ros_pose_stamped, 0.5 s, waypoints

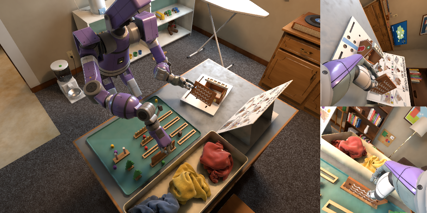R 727 -164 932, 0 0 -100, 100 6 0, 27, tips 15 26 125, 24 68 126, 6 68 126, -10 40 66. L 533 213 979, 99 3 13, -5 -82 57, 1, tips 13 -36 124, 25 -51 124, 2 -53 124, -10 -43 56. Base. Camera 1111 -478 1816, -52 40 -76, 61 79 -1
right_pose: {position: {x: 0.7268, y: -0.1637, z: 0.9321}, orientation: {x: 0.687, y: 0.727, z: 0.003, w: 0.000}}
right_gripper: {position: 0.0267}
right_thumb: {thumb_x: 0.0153, thumb_y: 0.0261, thumb_z: 0.1249}
right_index: {index_x: 0.0238, index_y: 0.0677, index_z: 0.1256}
right_middle: {middle_x: 0.0062, middle_y: 0.0679, middle_z: 0.1257}
right_ring: {ring_x: -0.0099, ring_y: 0.0401, ring_z: 0.0656}
left_pose: {position: {x: 0.5333, y: 0.2132, z: 0.9787}, orientation: {x: 0.624, y: 0.207, z: 0.721, w: 0.217}}
left_gripper: {position: 0.0008}
left_thumb: {thumb_x: 0.0133, thumb_y: -0.0364, thumb_z: 0.1241}
left_index: {index_x: 0.0252, index_y: -0.0512, index_z: 0.1244}
left_middle: {middle_x: 0.0019, middle_y: -0.0531, middle_z: 0.1243}
left_ring: {ring_x: -0.0100, ring_y: -0.0429, ring_z: 0.0556}
base: {forward: 0.0000, left: 0.0000, turn_left: 0.000}

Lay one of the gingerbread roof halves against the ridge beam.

right_thumb: {thumb_x: 0.0151, thumb_y: 0.0262, thumb_z: 0.1249}
right_index: {index_x: 0.0238, index_y: 0.0678, index_z: 0.1256}
right_ring: {ring_x: -0.0099, ring_y: 0.0408, ring_z: 0.0650}
left_pose: {position: {x: 0.5266, y: 0.2510, z: 0.9610}, orientation: {x: 0.592, y: 0.333, z: 0.713, w: 0.175}}
left_gripper: {position: 0.0000}
left_thumb: {thumb_x: 0.0185, thumb_y: -0.0676, thumb_z: 0.1090}
left_index: {index_x: 0.0192, index_y: -0.0352, index_z: 0.1164}
left_middle: {middle_x: 0.0048, middle_y: -0.0414, middle_z: 0.1186}
left_ring: {ring_x: -0.0100, ring_y: -0.0420, ring_z: 0.0561}
base: {forward: 0.0000, left: 0.0001, turn_left: 0.000}
